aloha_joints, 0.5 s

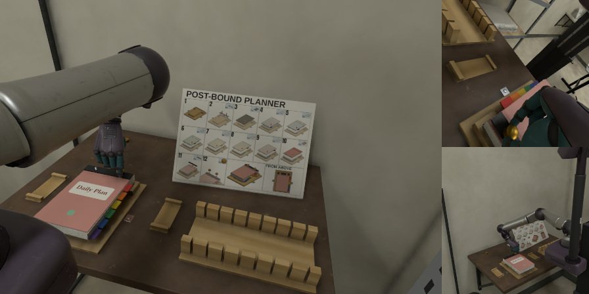R joints 15 91 63 57 115 -102 18, 548 62 81, 0 -1 -100, -93 -36 0, 8, tips 16 30 124, 16 61 126, 7 45 62, -10 43 56, -22 42 51. Torso joints 880. Base. Camera -56 -287 592, 84 9 -53, 15 -99 7
[0.257, 1.596, 1.106, 0.999, 2.006, -1.784, 0.311, 0.08, 0.016, 0.030, 0.124, 0.016, 0.061, 0.126, 0.007, 0.045, 0.062, -0.010, 0.043, 0.056, -0.022, 0.042, 0.051, 0.880, 0.000, 0.000, 0.000]

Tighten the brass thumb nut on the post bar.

[0.265, 1.607, 1.118, 0.967, 2.051, -1.788, 0.385, 0.21, 0.015, 0.023, 0.124, 0.016, 0.070, 0.126, 0.007, 0.044, 0.068, -0.010, 0.041, 0.062, -0.022, 0.041, 0.054, 0.880, 0.000, 0.000, 0.001]
